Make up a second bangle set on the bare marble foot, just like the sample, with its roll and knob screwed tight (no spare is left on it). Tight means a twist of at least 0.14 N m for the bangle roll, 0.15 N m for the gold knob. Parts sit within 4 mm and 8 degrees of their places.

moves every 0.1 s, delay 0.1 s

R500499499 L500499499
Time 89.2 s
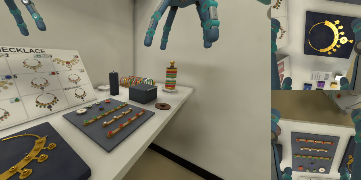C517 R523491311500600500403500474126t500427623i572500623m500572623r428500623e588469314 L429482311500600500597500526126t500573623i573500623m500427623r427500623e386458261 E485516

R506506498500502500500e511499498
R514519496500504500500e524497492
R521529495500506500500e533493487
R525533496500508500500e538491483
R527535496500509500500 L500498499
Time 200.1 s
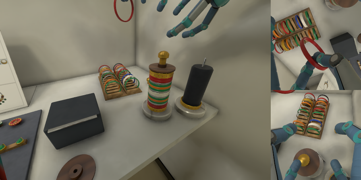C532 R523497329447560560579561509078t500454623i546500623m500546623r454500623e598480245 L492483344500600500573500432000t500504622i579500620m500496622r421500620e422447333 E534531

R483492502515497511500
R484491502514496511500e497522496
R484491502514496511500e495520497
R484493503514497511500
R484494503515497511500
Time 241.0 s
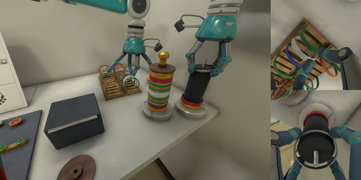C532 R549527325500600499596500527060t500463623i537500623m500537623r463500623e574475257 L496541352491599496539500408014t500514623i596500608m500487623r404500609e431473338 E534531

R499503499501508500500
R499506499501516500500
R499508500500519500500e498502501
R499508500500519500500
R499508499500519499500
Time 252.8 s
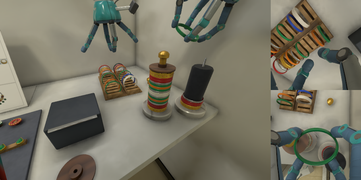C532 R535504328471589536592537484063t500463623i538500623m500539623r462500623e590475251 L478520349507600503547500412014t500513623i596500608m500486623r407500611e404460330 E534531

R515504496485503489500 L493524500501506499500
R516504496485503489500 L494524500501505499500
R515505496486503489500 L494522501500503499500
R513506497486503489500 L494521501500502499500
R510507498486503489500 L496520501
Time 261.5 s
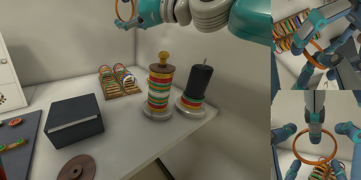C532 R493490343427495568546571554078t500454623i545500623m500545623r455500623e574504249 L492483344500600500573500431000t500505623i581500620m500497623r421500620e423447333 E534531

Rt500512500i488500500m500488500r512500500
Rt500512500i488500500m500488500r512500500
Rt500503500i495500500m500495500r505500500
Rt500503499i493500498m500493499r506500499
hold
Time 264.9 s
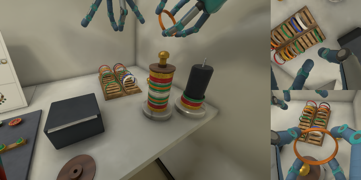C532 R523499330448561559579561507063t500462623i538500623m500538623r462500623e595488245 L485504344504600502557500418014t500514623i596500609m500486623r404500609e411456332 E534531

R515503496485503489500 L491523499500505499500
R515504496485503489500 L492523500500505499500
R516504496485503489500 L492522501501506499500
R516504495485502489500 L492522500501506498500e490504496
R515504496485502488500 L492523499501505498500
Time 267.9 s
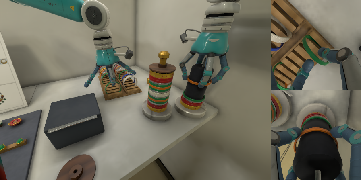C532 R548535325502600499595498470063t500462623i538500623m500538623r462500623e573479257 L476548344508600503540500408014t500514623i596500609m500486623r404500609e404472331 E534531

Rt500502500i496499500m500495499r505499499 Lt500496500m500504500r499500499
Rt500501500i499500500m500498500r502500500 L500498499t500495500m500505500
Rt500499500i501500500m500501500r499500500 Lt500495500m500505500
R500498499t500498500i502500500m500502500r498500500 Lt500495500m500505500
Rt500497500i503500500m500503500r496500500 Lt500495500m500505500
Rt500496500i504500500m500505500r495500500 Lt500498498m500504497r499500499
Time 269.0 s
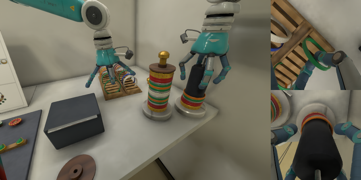C532 R549535325502600499595498470077t500455623i545500623m500545623r455500623e573479257 L476548344508600503540500408000t500505622i592500612m500496621r408500613e404472331 E534531

R498483499 Li495500504r505500504
R498468499 Lt500498501i506500494m500501502r493500494
R499456499 Lt500501501i508500493m500498501
R498451499 L499496499t500497498i506500495m500504497r493500494
R494455500503499502500 L500489499t500493496i497500503m500509495r500500499
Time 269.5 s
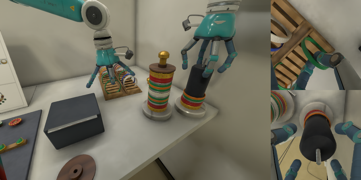C532 R548521324502600499595498470078t500454623i546500623m500546623r455500623e574470258 L476547344508600503540500408000t500505623i594500610m500494623r407500612e404472331 E534531

R488464501506499504500 L500479499i495500504r503500503
R487475501510498507500e516492495 L500467499i495500504r504500503
R488483501513497510500 L501458499i496500503r503500502
R488488500514497511500 L506452499500497500500i498500501
R486490501514497511500 L510450500499493501500t500495497r504500502
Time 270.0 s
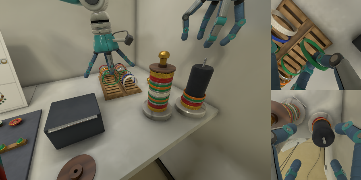C532 R542506326489598516596515474078t500454623i546500623m500546623r455500623e583467254 L477532344508600504541500409000t500504622i587500616m500496622r412500615e403464330 E534531

R484492501514497511500 L512450500498490502500r504500503
R483492501515497512500 L515449499498488503500r505500503e517480505
R484492500515497512500 L516450499499487503500i503500498
R485491500515497511500 L516451499499488503500r501500500
R484491502514497511500 L517452499498488502500r501500500
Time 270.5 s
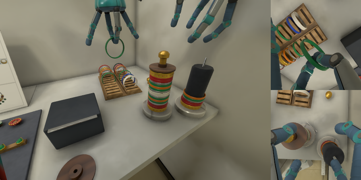C532 R534502327470587538591538486078t500454623i546500623m500546623r455500623e591474250 L484508344504600503557500418000t500504622i583500619m500496622r418500619e410456332 E534531

R484492502514496511500 L519453499498489502500r502500501
R484493501515496511500 L517457499499490502500r503500502
R484492501515497511500e507520491 L513465498499492502500
R484492501514497511500 L506480498499495501500
R484492502514497511500 L501493499
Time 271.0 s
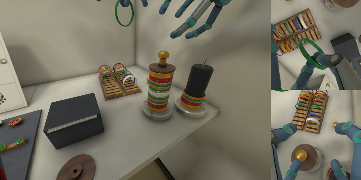C532 R524497329449563558580559507078t500454623i546500623m500546623r455500623e596487245 L493484344500600500573500431000t500504622i585500618m500496622r420500620e424447334 E534531

R483493502515497511500 L499498500
R482492501515497511500 Lr499500499
R482493500515497511500
R483494501515497511500 Lr500500499
R484494502514497511500 Lr501500500
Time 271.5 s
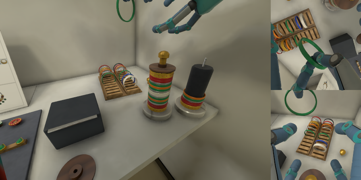C532 R514494330435533568565570529078t500454623i546500623m500546623r455500623e593502242 L493483344500600499573500432000t500504622i585500618m500496622r420500620e424447334 E534531

R484494504514497511500
R483495504515496511500
R484496505513497510500e491507501
R481495510508499506500
R478494514
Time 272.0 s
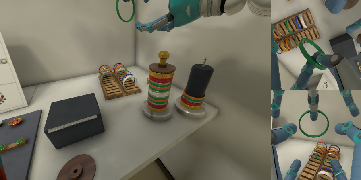C532 R506491333427502569549571550078t500454623i546500623m500546623r455500623e586508242 L493483344500600499573500432000t500504622i585500618m500496622r421500620e424447334 E534531

R484495510
R495497503500500500500
R500498499
hold
R498498500
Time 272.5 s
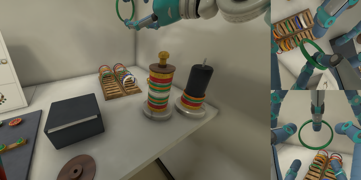C532 R500490336427500569549571551078t500454623i546500623m500546623r455500623e583507245 L493483344500600499573500432000t500504622i585500618m500496622r421500620e424447334 E534531

R493498506501499501500
R487499512502498502500
R484498515503499502500e484490512
R484497513502499502500e476503508
R490497507501499502500e483506503
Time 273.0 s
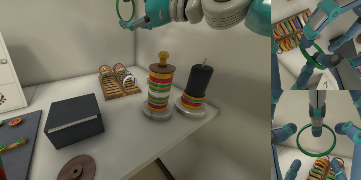C532 R495490342426496567546570554078t500454623i546500623m500546623r455500623e576504249 L493483344500600499573500432000t500504622i585500618m500496622r421500620e424447334 E534531

Re494503501
hold
R499499499
Rt500504500i496500500m500496500r504500500
Rt500512500i488500500m500488500r512500500
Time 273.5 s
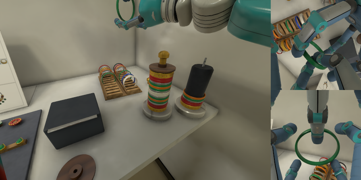C532 R493490343426495567544571555078t500454623i546500623m500546623r455500623e574504249 L493483344500600499573500432000t500504622i585500618m500496622r421500620e424447334 E534531

Rt500512500i488500500r512500500
Rt500503499i496500499m500496499r504500499
Rt500503499i493500499m500494499r505500499
hold
Ri494500499m500494499
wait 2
Lt500496498i503500498m500506497r498500499
Lt500502500i504500497m500499499r493500496
Lt500509500i508500494m500492500r485500491
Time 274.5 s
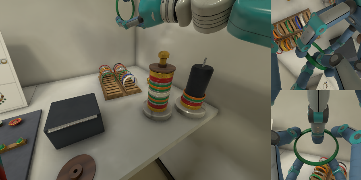C532 R493490343426495567544571555063t500462623i539500623m500538623r462500623e574504249 L493483344500600499573500432000t500504623i586500617m500496622r420500620e424447334 E534531

Lt500510500m500490500r486500491
Lm500491501r490500492
Li503500497
Li503500497r498500498
Li503500497r497500497
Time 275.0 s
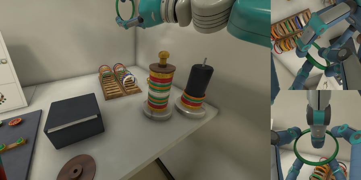C532 R493490343426495567544571555063t500462623i539500623m500538623r462500623e574504249 L493483344500600499573500432015t500514623i592500612m500486623r407500611e424447334 E534531

L500491499i506500495
L500479498
R506498494 L500477498i503500497
R517500484 Li502500498
R525503479499500499500 L498500501501501500500
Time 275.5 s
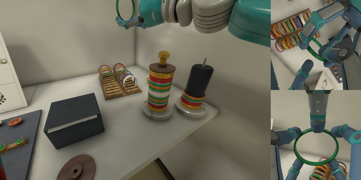C532 R494490342426495567544571555063t500462623i539500623m500538623r462500623e576504249 L493477344500600499573500432016t500515623i596500609m500485623r407500611e425445333 E534531

R527504479495501496500e533500484 L495508505501502500500i501500499
R523504482491502493500e525501486 L491513508500503499500
R519504487488502491500 L488516508500504499500
R517505492486503489500 L488518510501504499500
R517503495486503489500 L488520512501505499500
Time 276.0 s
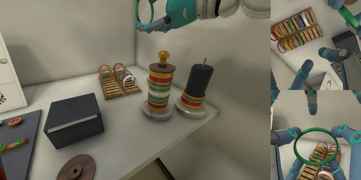C532 R507493333428510568553572545063t500462623i539500623m500538623r462500623e590504242 L490482347500600500570500428016t500515623i596500608m500485623r407500611e421448333 E534531

R518503496485503489500 L487521512501505499500
R517503496485503489500 L486520511501505499500
R516503496485503488500 L486521511501505499500
R516503496485503488500 L486522512501505499500e486507497
R516503496486503489500 L487522512501505499500e488505497
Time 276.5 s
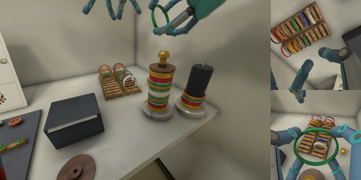C532 R517497331438544565570568521063t500462623i539500623m500538623r462500623e596493243 L483495354502600502563500422016t500515623i596500608m500485623r407500611e413453332 E534531

R516503496486503489500 L487521512501505499500
R516503496485503489500 L487522511500505499500
R516504497485503488500 L487523512500505499500
R517504498485503488500 L487523512501505499500
R517503498486503489500 L487522512501505498500
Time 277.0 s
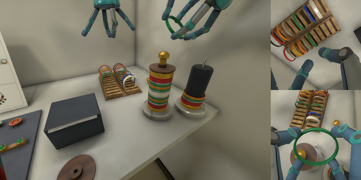C532 R527501329454572552584554499063t500462623i539500623m500538623r462500623e596480247 L476508361504600502555499416016t500515623i596500608m500485623r407500611e407458331 E534531

R516502497486503489500i494499499r505499499 L486521512501505498500
R516503497485503488500 L487522512501505499500
R516504497485503488500i494499499r505499499 L488523511501505499500
R516504497486503489500i494499499r505499499 L489524511501506499500
R516503497486503489500i494499499r505499499 L489523510501506499500
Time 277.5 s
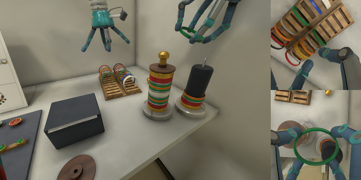C532 R538505327476593528593530481063t500462623i539500623m500538623r462500623e588468252 L469523368507600503545499411016t500515623i596500608m500485623r407500611e402464330 E534531

R514504496485504488500i494499499r505499499 L490523508501504499500
R512505497485503488500i494499499m501495499r505499499 L492522505501503499500
R511506498486503489500i494499499r505499499 L494521502
R510510497490503492500i494499499m501495499r505499499 L496519501
R509516497495501496500i494499499m501495499r505499499 L499517501
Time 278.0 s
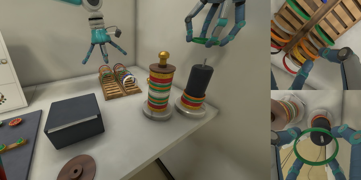C532 R546508325496600504596505471063t500462623i539500623m500538623r462500623e576464257 L465535372509600503540500408016t500515623i596500608m500485623r407500611e401468329 E534531

R508516497i494499499m501495499r505499499 L500512500
R504507498500500499500i494498499m501495499r505498499 L500504500
Ri494498498r505498499
Ri494498498r505498499
Ri494498499r505498499 L499498499
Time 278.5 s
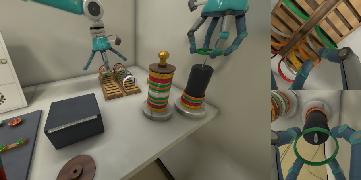C532 R549514324500600500595500470063t500462623i538500623m500538623r462500623e575467257 L464541372509600504540500408016t500515623i596500608m500485623r407500611e402470330 E534531

R500505500i494498499m501496499r505498499 Lt500499499m500502499r497500497
R500516501501500500500t500504499i494498499m501496499r505498499e502507499 Lt500495498i497500503m500507497r499500499
R500521500i494498499r505498499e503509499 Lt500499500i500500501m500501500r497500497
R500519499501500500500i494498499r505498499 Lt500497499i498500502m500505498r498500498e501497501
R499518499i494498499r505498499 L499502499t500497499i496500503m500505498r501500501
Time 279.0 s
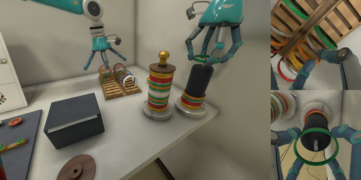C532 R549521325500600501595500470063t500462623i539500623m500539623r462500623e576470257 L464541372509600504540500408010t500512622i596500609m500488622r407500612e402469330 E534531

R499520499i494498500m501495500r505498500 L499509500t500501500i501500499m500499500r496500497
R499522500i494498500m501495500r505498500 L498515500500499500500t500498499i501500499m500503499r497500498
R499523500i494498499r505498499 L499513500t500502501i503500497m500498501r496500496
R499518499i494498499m501495499r505498499 L500508499t500498499i498500501m500503499r499500499
R499508499i494498499m501495499r505498499 Lt500498499i495500504m500503498r504500503
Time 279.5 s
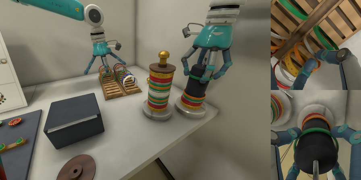C532 R549534325500600501595500470063t500462623i538500623m500539623r462500623e575477257 L464547372509600503541500409006t500511621i595500610m500491621r406500610e403472330 E534531

Ri494498499m501495499r505498499 L499499499i495500504r505500504
Ri494498499m501495499r505498499 L499498499i495500504r505500504
R500497499i494498499m501495499r505498499 Li495500504m500502500r505500504
Ri494498499m501495499r505498499 Li494500504r506500504
Rt500502500i497499500m500498500r502499500 Li494500504r506500504
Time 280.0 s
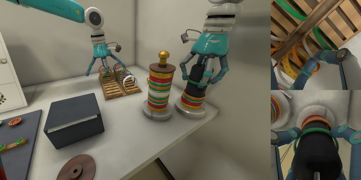C532 R549535325500600501595500470063t500462623i538500623m500538623r462500623e575477257 L464548372509600504541500409004t500510621i589500615m500493620r411500614e403472330 E534531

Rt500501500i499500500m500500501r500500501 Lt500498500i495500503
Rt500498500i502500500m500502500r499500500 Li496500502r504500502
Rt500497500i503500500m500503500r497500500 Li497500502m500503499
Rt500496500i504500500m500504500r496500500 Lt500497499i497500502r503500502
Rt500494500i506500500m500506500r494500500 Lm500504498r503500501
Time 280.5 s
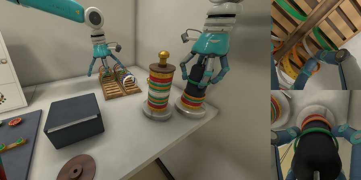C532 R549535325500600501595500470067t500460623i540500623m500540623r461500623e575477257 L464548372509600504541500409003t500509621i581500619m500493621r418500619e403472330 E534531

Rr495500500 Li499500500
hold
hold
Li499500500
R500490500
R500475500
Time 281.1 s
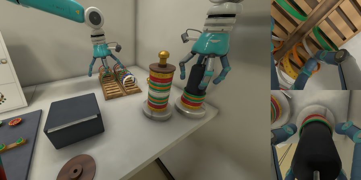C532 R549535325500600501595500470078t500454623i546500623m500546623r455500623e575477257 L464548372509600504541500409003t500509622i579500620m500493621r421500620e403472330 E534531

R499462499
R498454498 Li501500500
R496453498502500501500 L500493499
R493458499504499503500 L501484500
R490468499507498506500e513486495 L501472500
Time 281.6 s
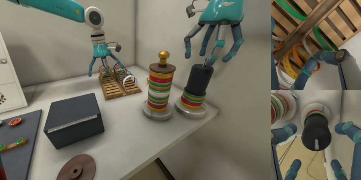C532 R548514325499600503595502470078t500454623i546500623m500546623r455500623e577466257 L464546372509600504541500409000t500508621i580500620m500494620r421500620e403471330 E534531

R488479499511498509500e522493492 L501462498
R486487500513497510500e524502490 L505456494500498501500t500501503i517500488m500496504r483500489
R485490501514497511500e523510489 L510453487499495501500t500500503m500498504
R484491502515497511500 L516453481499493501500t500498502m500500503r486500490
R483491501515497511500 L520455477499491502500t500495500m500504501
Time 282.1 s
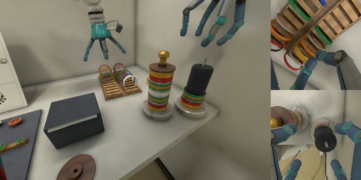C532 R541506326483596522595522477078t500454623i546500623m500546623r455500623e587466253 L467528370508600504544500410002t500508623i591500613m500493622r409500613e402464329 E534532

R483493501514497511500 L523458475498491502500t500498499m500502499r498500498
R484492502514497511500 L524457476498491502500t500494497i498500502m500508496r502500502
R483493502514497511500 L525457475498490502500t500493496i495500504m500510494r504500504
R483492502514497511500 L525457474499490502500r505500504
R482492502515497511500 L525459474499491502500i495500504r505500504
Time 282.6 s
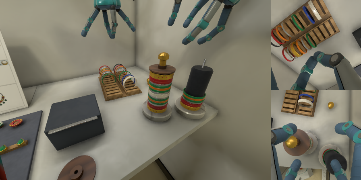C532 R531503328463581545588546491078t500454623i546500623m500546623r455500623e595476248 L479505357504600502559499419000t500504623i594500610m500495623r405500610e409457331 E534531

R483491501515497511500 L523462475498491502500i495500504r505500504
R484492500514497511500 L520466478498491502500i495500504r505500504
R484492501514497511500e504519494 L517470482499493501500i494500504r506500504
R483491502515496511500 L512478488499495501500i494500504r503500502e514489499
R483492502515497510500 L505489494i495500503r502500501
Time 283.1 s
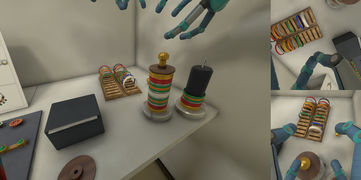C532 R521497329443553563575564514078t500454623i546500623m500546623r455500623e598488244 L492484344500600500572500431000t500504623i586500617m500495623r414500617e423447333 E534531

R482492502514497510500 Li496500502r502500501
R482493501514497511500 Lr503500502
R484493501515497511500 Li497500501r503500502
R485493502515497511500 Li498500501
R486493504514497511500 Lr501500500
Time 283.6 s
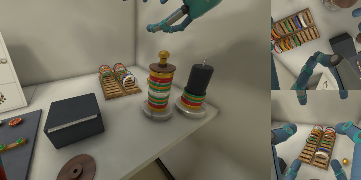C532 R512493331431522569560571537078t500454623i546500623m500546623r455500623e593502241 L493483343500600499573500431000t500504623i580500620m500495623r418500619e423447333 E534531

R486494504514497510500
R483495507511497508500 Lr501500500
R477495512 Lr502500501
R478495512501500501500
R488497505
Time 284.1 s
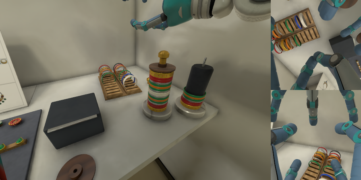C532 R503490335427500568548571552078t500454623i546500623m500546623r455500623e587504244 L493483343500600499573500431000t500504623i579500620m500495623r419500619e423447333 E534531

hold
hold
hold
R504498494 L492509507501503499500
R509498489e510504492 L486521515501506498500t500497498i504500498m500505497r496500498
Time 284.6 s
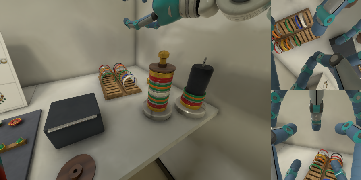C532 R500490336427500568548571551078t500454623i546500623m500546623r455500623e585505245 L492483344500600500572500431000t500504623i579500620m500495623r421500620e422447333 E534531

R511498488e513503491 L481531518501507498500t500504500i512500493m500498499r489500493
R509498489 L478536520502508498500t500508500i514500491m500493500r489500493
R506498493 L476538522502509498500i511500492r489500492
L476537524501510498500m500494501r491500493
L475537525501510498500i504500497
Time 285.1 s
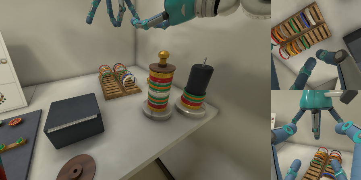C532 R505490331427500569548571551078t500454623i546500623m500546623r455500623e590507241 L481502355504600502561499421008t500511623i593500612m500490623r408500612e410456332 E534531

L474537524502509498500
L474537522502509498500
L475538521502510498500
L481540518502509498500
L486541514501507499500
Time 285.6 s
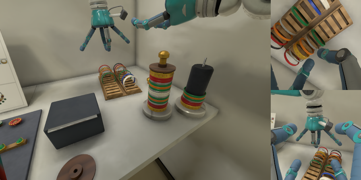C532 R505490331427500568548571551078t500454623i546500623m500546623r455500623e590506241 L469522367507600503547499412011t500512623i596500609m500487623r404500609e402463329 E534531

L490538509
L493531505501501500500
L497517502
L499504500
hold
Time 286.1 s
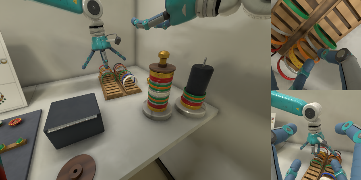C532 R505490331427500568548571551078t500454623i546500623m500546623r455500623e590506241 L464541372508600504541500409011t500512623i596500609m500487623r404500608e402470330 E534531

hold
L501507499
L502515500e504505502
L501516500e506505503
L501510500
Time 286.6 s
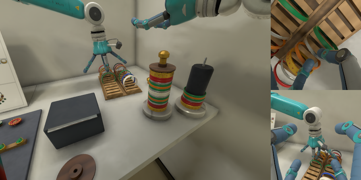C532 R505490331427500568548571551078t500454623i546500623m500546623r455500623e590506241 L465547372508600504541500409011t500512623i596500609m500487623r404500608e403472330 E534531

R499498499 L500505498
hold
hold
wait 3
R499498500 Lt500496500m500504500
R498497501
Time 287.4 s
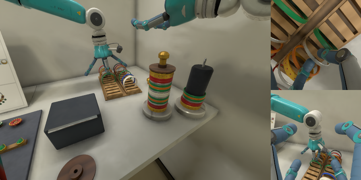C532 R505490331427500568548571551078t500454623i546500623m500546623r455500623e589506241 L465549372508600504541500409010t500512623i596500609m500488623r404500608e404473331 E534531

R498498502 Lt500495500m500505500
R498499502 Lt500495500m500505500
R498499502 Lt500498500m500502500
R497498502 L499497500t500497498i499500501m500506497r501500501
R497498502 L499490500t500495496i495500504m500509494r504500503
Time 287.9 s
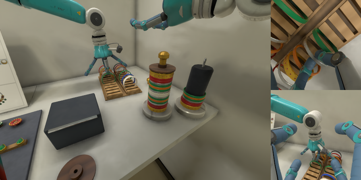C532 R504490333427500569548571551078t500454623i546500623m500546623r455500623e588506243 L465549372508600504541500409002t500507624i596500609m500492624r404500608e403473330 E534531

R498498501 L499480499r505500505
R498498501 L501468498t500495498i495500504m500507496r505500504
R498498501 L502459497i495500504m500505498r505500504
R497498501 L509454491499497500500i495500504r505500504
R497498501 L515453484499494501500t500501501i506500495m500498502r494500495
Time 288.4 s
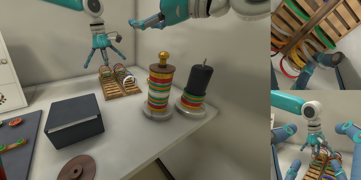C532 R503490334427500569548571551078t500454623i546500623m500546623r455500623e587505243 L466534371508600504541500409000t500504622i589500614m500496621r410500614e402466329 E534531

R498498501 L520455478499492502500t500498499i506500495m500503498r495500495
R498498501 L522457476498490502500t500496497i501500499m500506496r498500498
R497498501 L523459476498490502500t500495497i495500503m500507496r505500503
R497499501 L524459478499491502500i495500504
R498498501 L525458476498491502500i494500504r505500504
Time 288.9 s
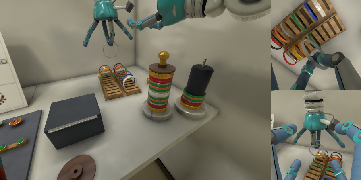C532 R502490335427500568548571551078t500454623i546500623m500546623r455500623e586504244 L477511360505600503556500417000t500504622i590500614m500496621r410500613e409458332 E534531

R498498501 L525457475498490502500i494500504r505500503e524482505
R497498502 L523459476499490502500i494500504r505500503
R497498502 L521461478499491502500i494500503r506500503
R497498501 L518465480498492501500
R497499501 L515471482499494501500i497500502
